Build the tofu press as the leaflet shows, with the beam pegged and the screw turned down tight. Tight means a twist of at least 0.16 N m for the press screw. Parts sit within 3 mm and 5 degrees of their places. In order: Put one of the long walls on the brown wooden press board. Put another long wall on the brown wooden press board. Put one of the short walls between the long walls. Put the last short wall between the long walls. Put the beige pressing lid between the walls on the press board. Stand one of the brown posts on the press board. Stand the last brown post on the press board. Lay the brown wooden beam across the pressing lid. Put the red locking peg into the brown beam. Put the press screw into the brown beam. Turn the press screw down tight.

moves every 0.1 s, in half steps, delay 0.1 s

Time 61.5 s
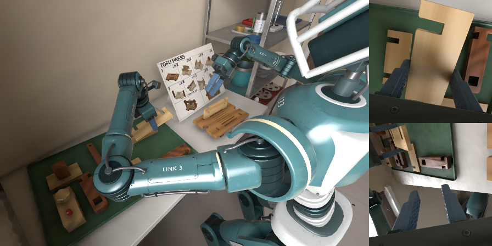C540 R525599415447571453552571548034e621590461 L471624398519596522556508417059e465592313

L536490513520532504500
L535490515520532504500
L536490513520532504500
L537490511520530504500
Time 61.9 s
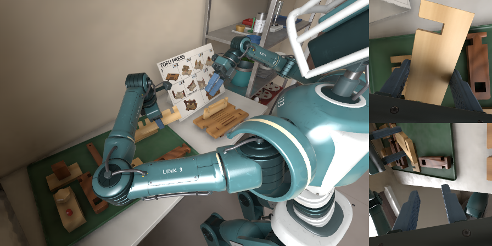C540 R525598415447571453552571548034e621590461 L479622401523592532534523409059e465593311

L537490511522530505500
L536490513522532505500
L538490514519534506500
L535490515519532506500
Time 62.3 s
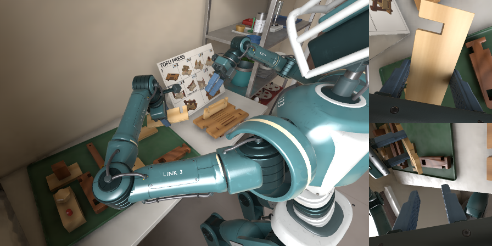C540 R525598415447571453552571548034e621590461 L487620404527588540511538408059e465594310

L536492513520532504500
L537492511520532504500
L538492512520532504500
L536490513520532504500
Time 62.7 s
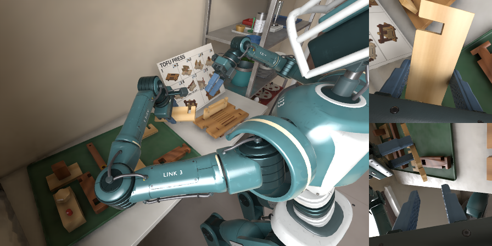C540 R525598415447571453552571548034e621590461 L496618407535582545485553416059e466596311

L535490510518530503500
L521494507512518503500
hold
hold
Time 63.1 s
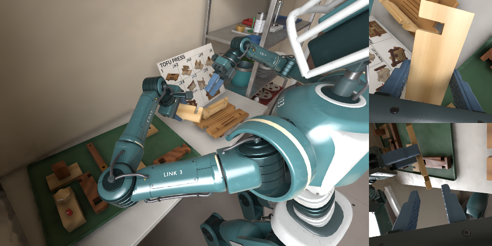C540 R525598415447571453552571548034e621590461 L501616409541578547470560426059e466598312

L501500498500500500500
hold
L502498501502502501500
L516496504507514503500
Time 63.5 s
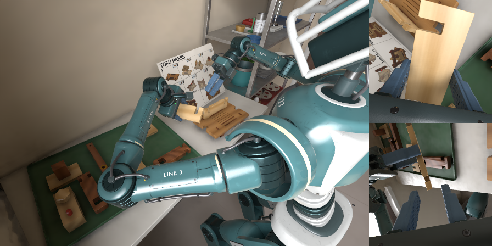C540 R525598415447571453552571548034e621590461 L501616409541578547470561427059e466598312

L531492509516526504500
L538492512520532504500
L538492512520530504500
L533492509516524502500
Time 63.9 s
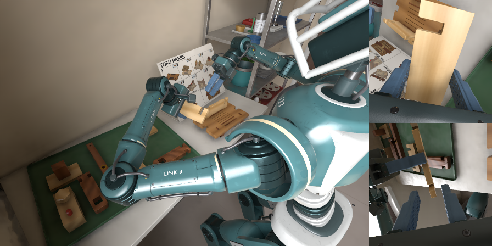C540 R525598415447571453552571548034e621590461 L508615411547574548455567441059e466600315

L526494506512520503500
L512496503
L504498502502504501500
L500500500
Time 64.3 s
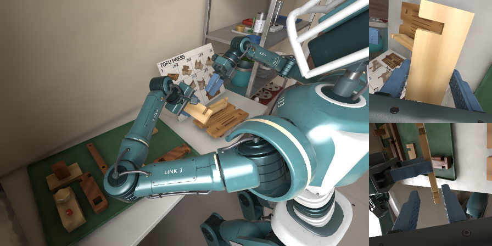C540 R525598415447571453552571548034e621590461 L512614412551572547447570451059e467601317

hold
hold
hold
R492512494
R483526489498500499500
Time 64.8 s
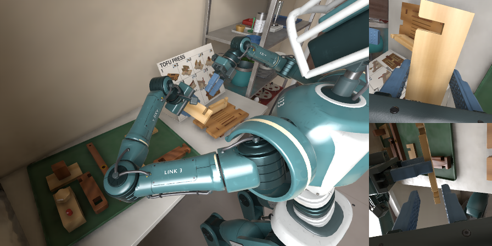C540 R525599415447571453552571548034e621590461 L512614412552571547447570452059e467601317

R476536484
R474538480
R474538478
R475532481e483508495
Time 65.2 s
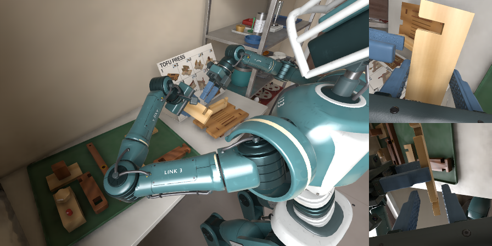C540 R520606411448570452552571547034e617593460 L512614412551571547447570452059e467601317

R477530482
R478526480
R481524483
R488518488
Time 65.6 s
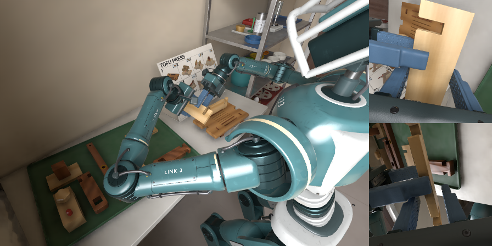C540 R515612407448570452552571547034e613595458 L512614412551571547447570452059e467601317

R494510493
hold
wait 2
R500500500500500500466
hold
